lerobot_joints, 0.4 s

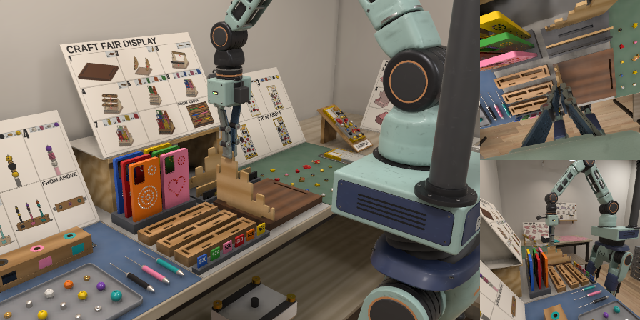R joints 6 32 8 108 -7 40 6, 503 2 173, 0 0 -100, 0 -100 0, 5. Torso joints 440. Base. Camera -320 854 575, 64 -69 -34, -73 -68 0
{"j1.pos": 6.0, "j2.pos": 32.4, "j3.pos": 7.8, "j4.pos": 107.9, "j5.pos": -6.6, "j6.pos": 40.0, "j7.pos": 5.6, "grip.pos": 4, "t1.pos": 439.9, "forward.pos": 0.0, "left.pos": 0.0, "turn_left.pos": 0.0}

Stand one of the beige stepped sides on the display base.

{"j1.pos": 5.9, "j2.pos": 33.2, "j3.pos": 7.7, "j4.pos": 107.7, "j5.pos": -6.7, "j6.pos": 39.4, "j7.pos": 5.6, "grip.pos": 0, "t1.pos": 439.8, "forward.pos": -0.1, "left.pos": -0.2, "turn_left.pos": 0.0}
